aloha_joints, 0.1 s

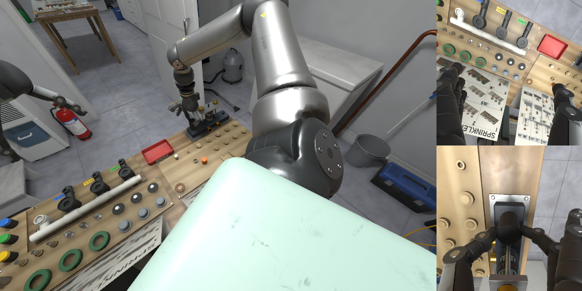R joints -52 125 26 93 -58 19 135, 512 -479 85, 0 0 -100, 97 -23 0, 29, tips 0 -25 144, 23 89 140, 0 22 146, -23 86 142. L joints 133 -14 -121 57 -83 57 -118, 556 -67 363, 0 0 -100, 0 -100 0, 126, tips 0 76 145, 23 -74 147, 0 -74 147, -23 -74 147. Torso joints 730. Camera 96 -67 622, 33 -52 -79, -84 -54 0
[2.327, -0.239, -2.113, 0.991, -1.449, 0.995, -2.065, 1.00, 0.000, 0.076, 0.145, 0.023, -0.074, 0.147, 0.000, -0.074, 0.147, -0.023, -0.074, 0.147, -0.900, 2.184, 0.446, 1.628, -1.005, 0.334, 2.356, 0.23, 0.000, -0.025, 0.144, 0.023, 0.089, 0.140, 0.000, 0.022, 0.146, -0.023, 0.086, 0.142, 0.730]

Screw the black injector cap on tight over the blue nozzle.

[2.326, -0.238, -2.113, 0.991, -1.449, 0.995, -2.065, 1.00, 0.000, 0.076, 0.145, 0.023, -0.074, 0.147, 0.000, -0.074, 0.147, -0.023, -0.074, 0.147, -0.921, 2.166, 0.488, 1.620, -1.035, 0.321, 2.593, 0.11, 0.000, -0.012, 0.141, 0.023, 0.089, 0.140, 0.000, 0.006, 0.140, -0.023, 0.082, 0.144, 0.730]
